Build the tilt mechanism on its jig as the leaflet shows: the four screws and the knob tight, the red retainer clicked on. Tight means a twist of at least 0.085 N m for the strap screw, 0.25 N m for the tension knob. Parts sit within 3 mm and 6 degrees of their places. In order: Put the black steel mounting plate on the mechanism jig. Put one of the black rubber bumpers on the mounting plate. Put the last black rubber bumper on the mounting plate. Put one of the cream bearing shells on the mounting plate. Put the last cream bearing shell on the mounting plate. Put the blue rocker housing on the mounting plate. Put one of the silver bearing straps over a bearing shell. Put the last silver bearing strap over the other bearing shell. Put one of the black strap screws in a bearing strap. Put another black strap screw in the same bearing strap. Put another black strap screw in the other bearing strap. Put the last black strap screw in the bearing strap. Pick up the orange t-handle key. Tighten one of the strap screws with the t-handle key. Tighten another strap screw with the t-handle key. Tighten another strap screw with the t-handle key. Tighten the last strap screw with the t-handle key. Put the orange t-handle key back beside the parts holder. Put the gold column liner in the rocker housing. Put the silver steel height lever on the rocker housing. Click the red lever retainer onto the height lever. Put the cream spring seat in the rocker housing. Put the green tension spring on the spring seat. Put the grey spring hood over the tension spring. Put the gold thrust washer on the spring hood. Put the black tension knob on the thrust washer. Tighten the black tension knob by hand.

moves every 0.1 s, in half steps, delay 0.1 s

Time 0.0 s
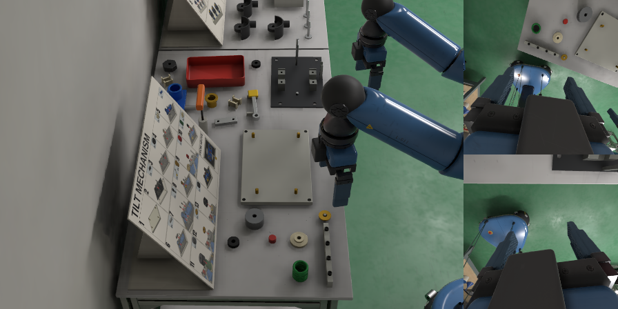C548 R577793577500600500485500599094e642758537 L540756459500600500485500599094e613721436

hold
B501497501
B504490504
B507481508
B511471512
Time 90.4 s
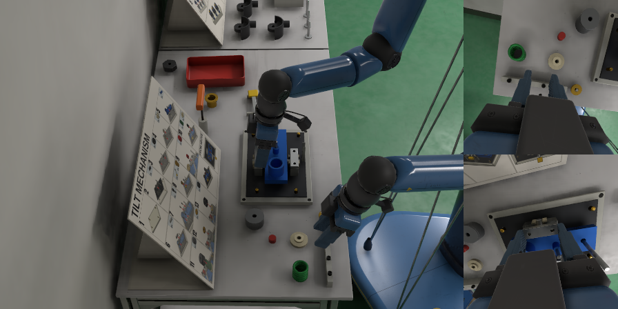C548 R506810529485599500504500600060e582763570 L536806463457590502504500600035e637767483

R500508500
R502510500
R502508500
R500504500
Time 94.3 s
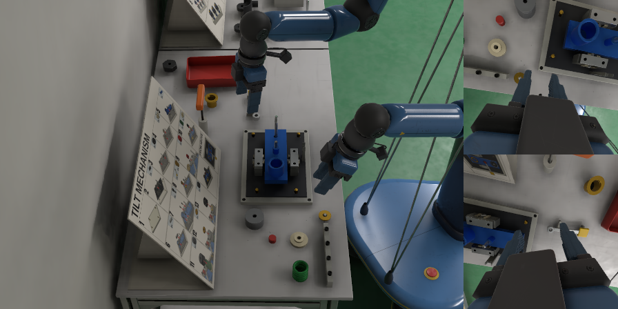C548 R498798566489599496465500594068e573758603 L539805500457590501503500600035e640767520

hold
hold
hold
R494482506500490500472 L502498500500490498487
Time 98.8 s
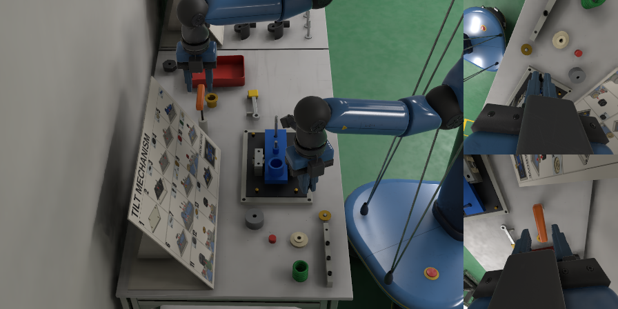C548 R468784565500600500400500503040e542733595 L527795495500600500412500452009e603753512

L420500603500408502500
L420504601502412502500
L428524591502424502500
L441542576500440502500
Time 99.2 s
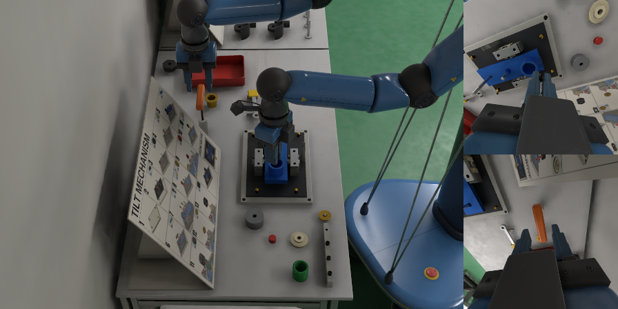C548 R468784565500600500400500503040e542733595 L509797517500600500459500409009e589743520

L462544546500464502500
L481536519502484502500
L494524504502494502500
L500512500
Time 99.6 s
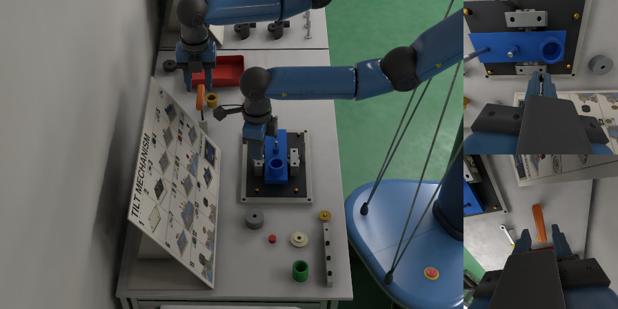C548 R468784565500600500400500503040e542733595 L504805524500600500476500403009e583737523

hold
hold
hold
L504502498
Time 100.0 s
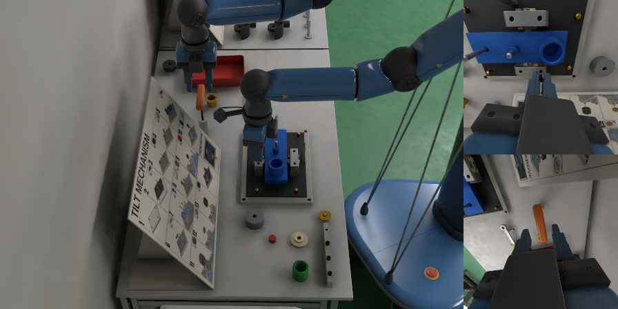C548 R468784565500600500400500503040e542733595 L504805524500600500476500403009e584737523

L506504498
L504508498
L502510498
L500510500
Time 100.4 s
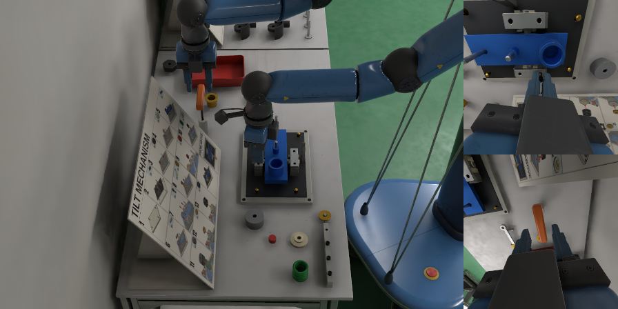C548 R468784565500600500400500503040e542733595 L505807523500600500476500403009e584738523

L500510500
hold
hold
hold
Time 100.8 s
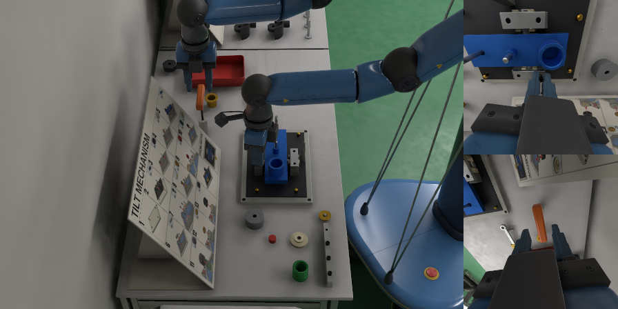C548 R468784565500600500400500503040e542733595 L504808523500600500476500403009e584738523

hold
L502504500
L500508500
L500508502
L500506498498508500500
L500502500498550500500
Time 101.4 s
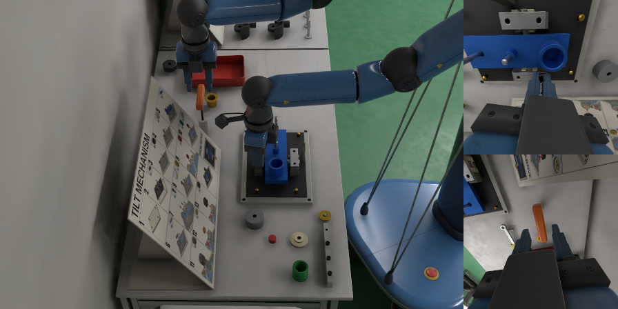C548 R468784565500600500400500503040e542733595 L505810523500600500475500403009e583737523

L500504498500594500500
L498504498500612500500
L498504498500614500500
L498504500500616500500
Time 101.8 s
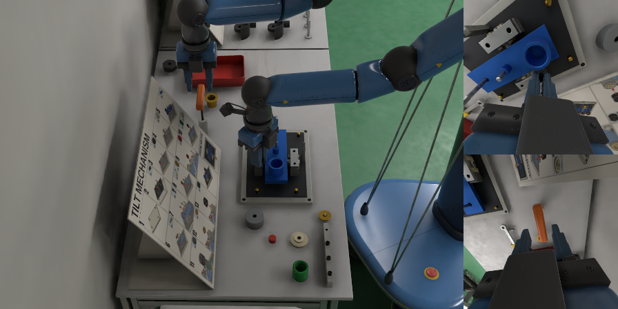C548 R469784565500600500400500503040e542733595 L504810523500600500426500433009e583737523

L498504500500616500500
L498504500500616500500
L498504500500616500500
L498504500500616500500
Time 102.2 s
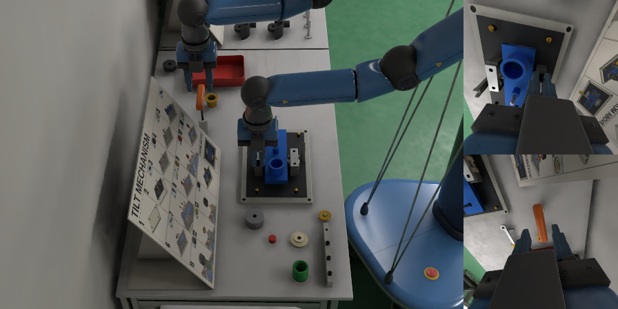C548 R469784565500600500400500503040e542733595 L504810523500600500404500527009e583736523

L498504500500616500500
L500504500500616500500
L500504502500618500500
L500504502498616500500
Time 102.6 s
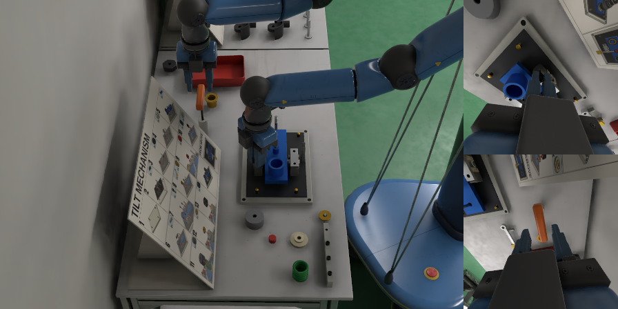C548 R469784565500600500400500503040e542733595 L504810523500600500450500587009e582736523

L500504502500616500500
L500502502500616500500
L500504500500616500500
L500504500500616500500
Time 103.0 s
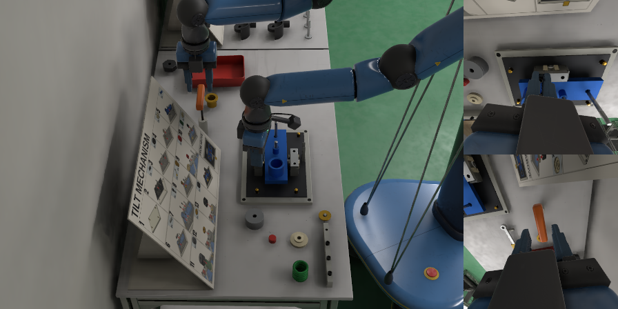C548 R469784565500600500400500503040e542733595 L504810523500600500536500593009e582736523

L502504500500616500500
L502504500500616500500
L502504500500616500500
L502504500500616500500
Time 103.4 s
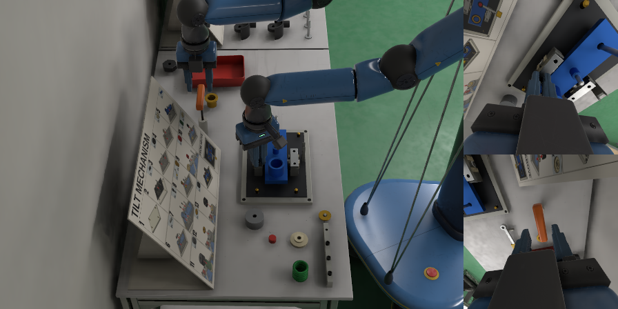C548 R469784565500600500400500503040e542733595 L504810524500600500598500520009e583737523

L502502500500616500500
L502502500500616500500
L500504498500616500500
L500504498500616500500
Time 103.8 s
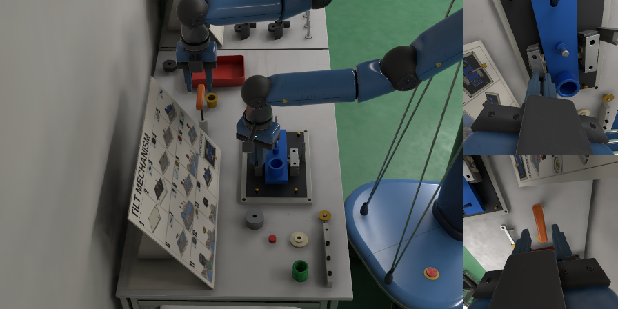C548 R468784565500600500400500503040e542733595 L504810524500600500584500445009e583737523

L500504498500608500500
L500504498500568500500
hold
hold
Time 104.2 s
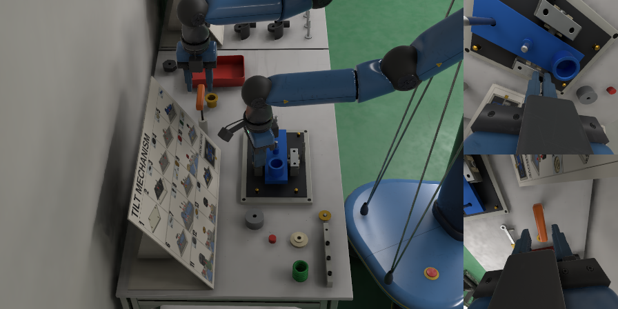C548 R469784565500600500400500503040e542733595 L505810523500600500524500403009e583737523

L500502500500500500500
hold
L500502500500500500515
L500502500500498500506
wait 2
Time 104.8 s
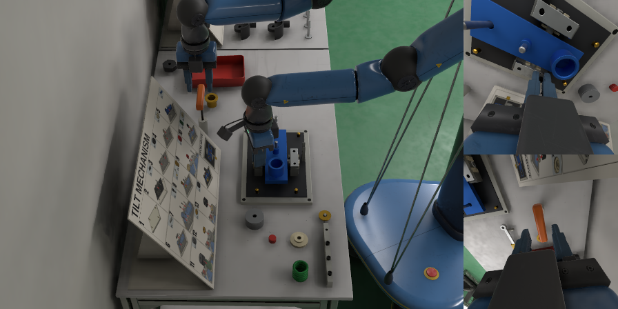C548 R469784565500600500400500503040e542733595 L505810523500600500524500403016e583737523

L500498500
L500482500
L502464498500496500507
L504448494500480500500
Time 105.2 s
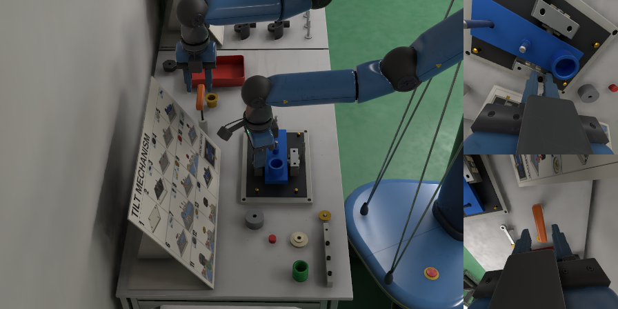C548 R468784565500600500400500503040e542733595 L504808523500600500524500403015e584738523

L508442488500458500500
L513460481500432500500
L519486471500410500500
L526498461500400500500
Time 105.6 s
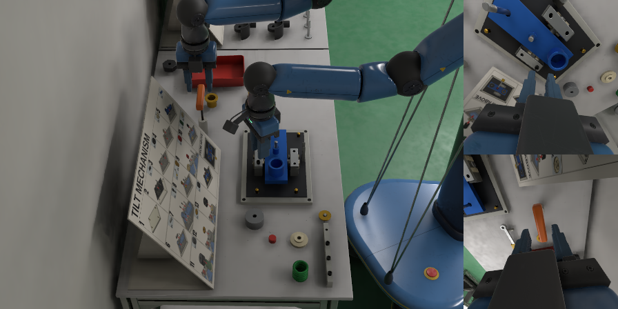C548 R468784565500600500400500503040e542733595 L507798520499600500561500421022e588742521

L530500453500398500500
L534500449500396498500
L534500447500396498500
L534500447500396500500
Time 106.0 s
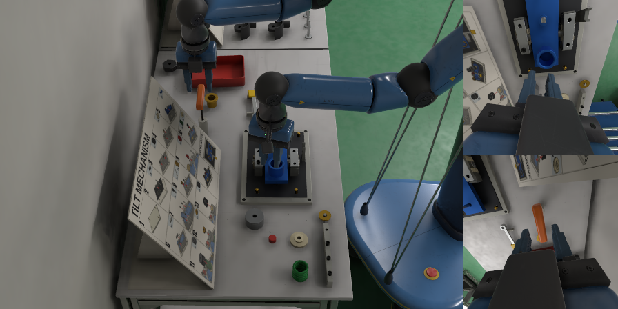C548 R468784565500600500400500503040e542733595 L513798511500600500598500478022e592746518

L536500447500396500500
L534500447500396500500
L534500445500396500500
L534500445500396500500
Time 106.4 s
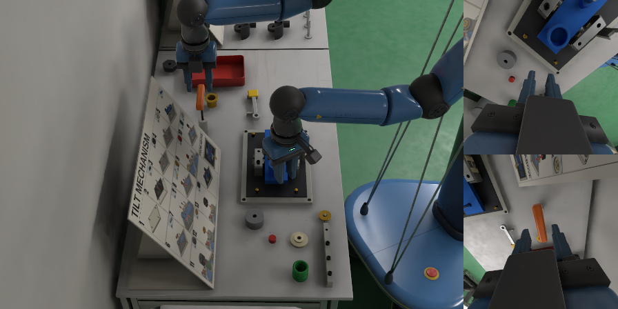C548 R468784565500600500400500503040e542733595 L521798498500600500578500563022e600751512

L534500447500396500500
L534500447500398498500
L534498447500398498500
L534500447500396500500
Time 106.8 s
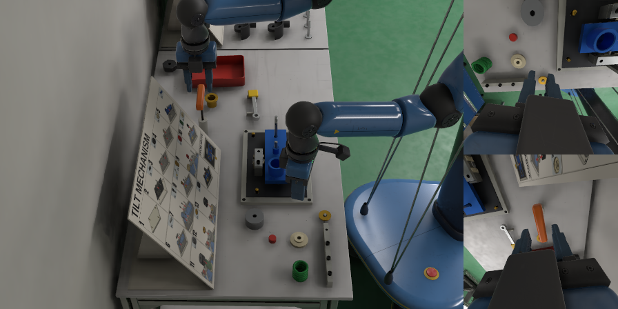C548 R468784565500600500400500503040e542733595 L529798485500600500509500600022e605753508

L534500447500396500500
L534498447500396500500
L534500449500396500500
L530508457500396500500
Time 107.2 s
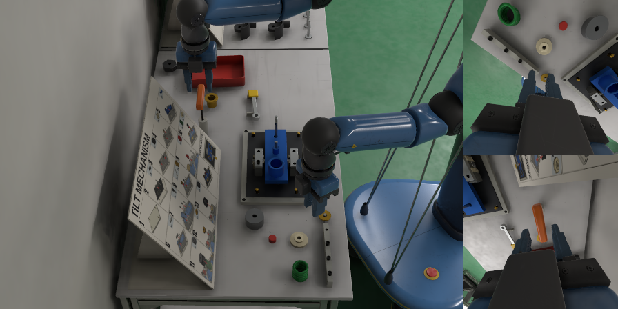C548 R468784565500600500400500503040e542733595 L535798475500600500442500582022e608755505

L521518465498400500500
L517540475498416500500
L513558483500436500500
L506552490500462500500
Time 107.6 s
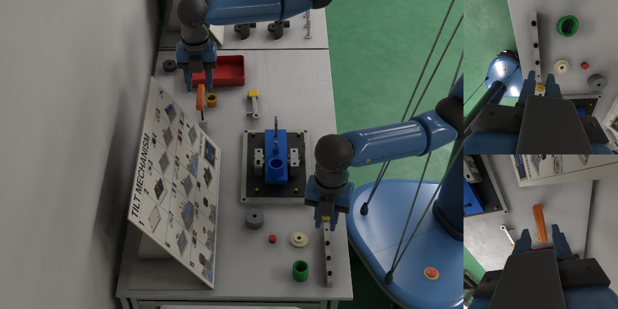C548 R468784565500600500400500503040e542733595 L541805467500600500401500516022e612756503

L502536496500486500500
L502518498
hold
hold
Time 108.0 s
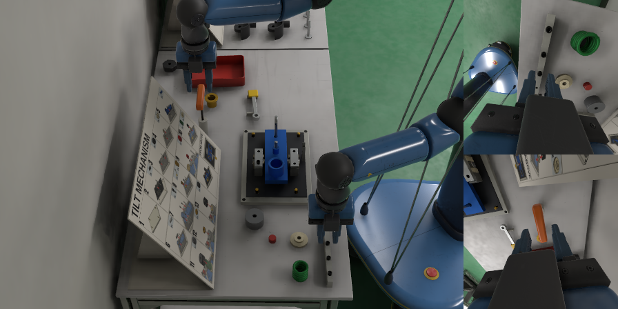C548 R468784565500600500400500503040e542733595 L542812466500600500400500505022e612756503

hold
hold
L500508502
L502516504500498502500
L502518502
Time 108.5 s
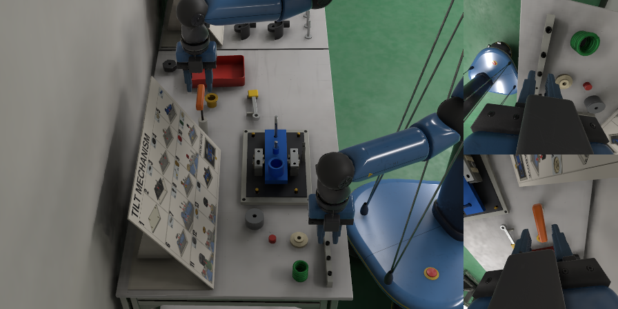C548 R468784565500600500400500503040e542733595 L542813466500600500400500505022e613757503

L500518500500500500500
L500514500
L500510500500500500478
hold
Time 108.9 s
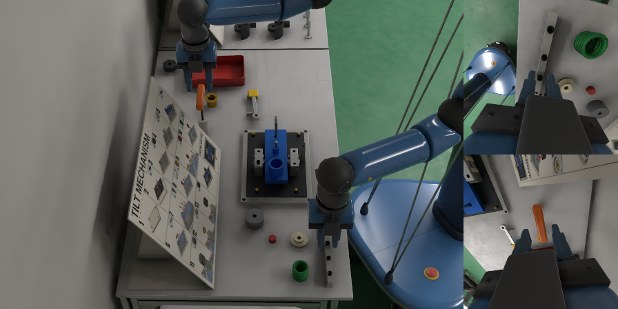C548 R468784565500600500400500503040e542733595 L542816466500600500400500504022e613756503

hold
hold
hold
hold
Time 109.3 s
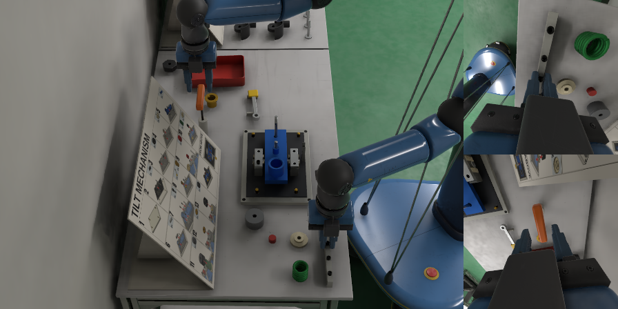C548 R468784565500600500400500503040e542733595 L542817466500600500400500504009e613756503

hold
L500492502
L500484502
L500474500
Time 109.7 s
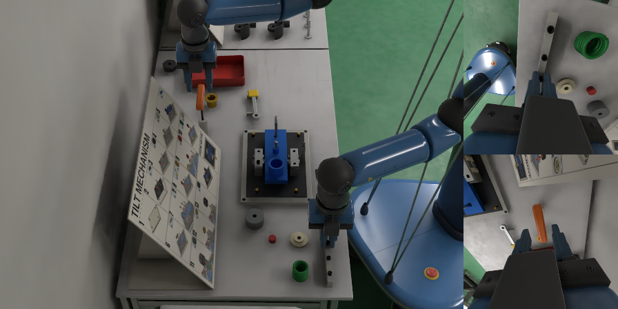C548 R468784565500600500400500503040e542733595 L542815466500600500400500504009e613757503

L500462502
L493440514500494500500
L485424529500488500500
L470426557500476500500
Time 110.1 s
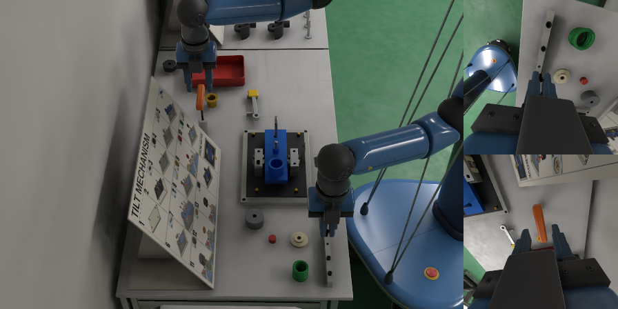C548 R468784565500600500400500503040e542733595 L540803469499600500400499499009e612756504

L457442582500464498500
L448466596500450498500
L444488602502440500500
L444498604502436500500
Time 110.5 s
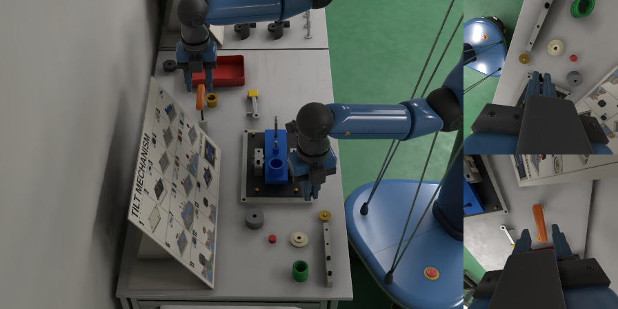C548 R468784565500600500400500503040e542733595 L529795489500600500407500464009e604753510

L444500604500434502500
L444500602500434502500
L444500602502434502500
L444502604502438502500
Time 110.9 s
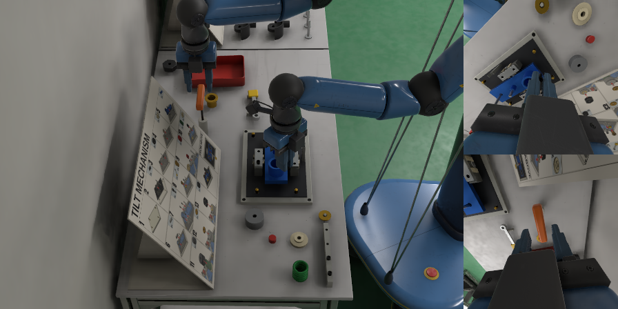C548 R468784565500600500400500503040e542733595 L516795512500600500436500423009e595748519

L446508602500444500500
L452526586500456500500
L461544566500470502500
L478542541502482502500
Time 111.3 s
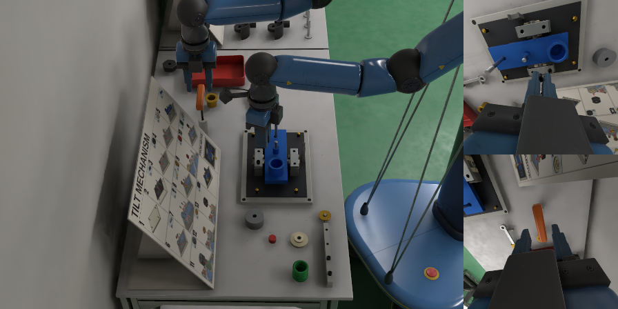C548 R468784565500600500400500503040e542733595 L507799530501600499463500407009e587741525

L491532516502492502500
L498520502
hold
hold
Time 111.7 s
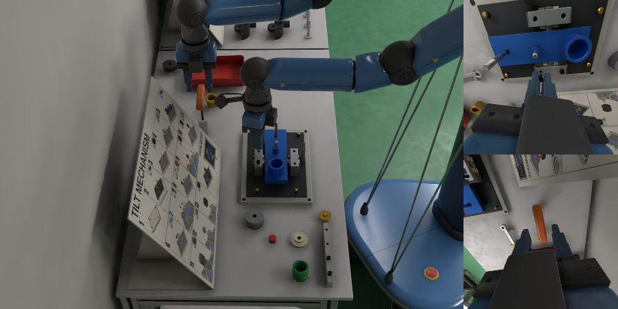C548 R468784565500600500400500503040e542733595 L504805534500600500469500405009e583737528

L500500500
hold
hold
L502500498
L504502498
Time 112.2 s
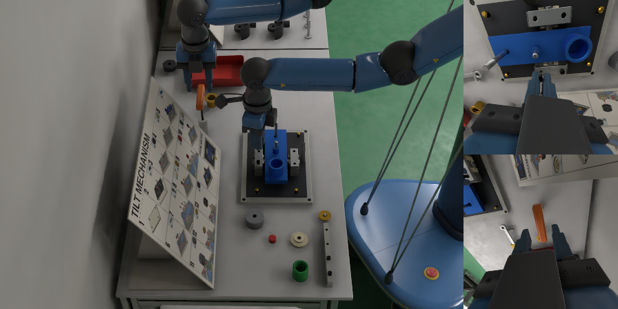C548 R468784565500600500400500503040e542733595 L504806534500600500469500405009e584737528

L506502498
L506502498
L504506500
L500510500
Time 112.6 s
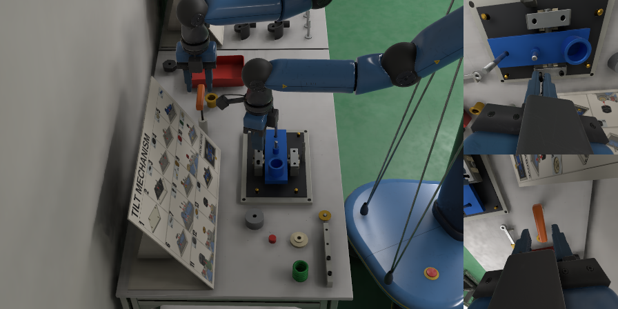C548 R468784565500600500400500503040e542733595 L505806534500600500469500405009e584738528

L500510500
L502510500
hold
L500500500
